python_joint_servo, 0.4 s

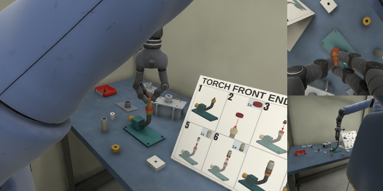R joints 133 15 -112 117 -62 32 51, 594 58 176, -1 -1 -100, -78 62 0, 0, tips 0 -12 176, 15 13 179, -15 4 176. Torso joints 556. Camera 177 -515 495, 51 76 -41, 83 -55 2
arm.servo_j([2.317, 0.255, -1.962, 2.044, -1.078, 0.561, 0.887])
arm.gripper.move(0.000)
arm.move_thumb(0.000, -0.012, 0.176)
arm.move_index(0.015, 0.013, 0.179)
arm.move_middle(-0.015, 0.004, 0.176)
torso.move(0.556)

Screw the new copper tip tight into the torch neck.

arm.servo_j([2.263, 0.281, -1.898, 2.040, -1.163, 0.540, 1.662])
arm.move_thumb(0.000, -0.004, 0.173)
arm.move_index(0.015, 0.003, 0.175)
arm.move_middle(-0.015, 0.003, 0.176)
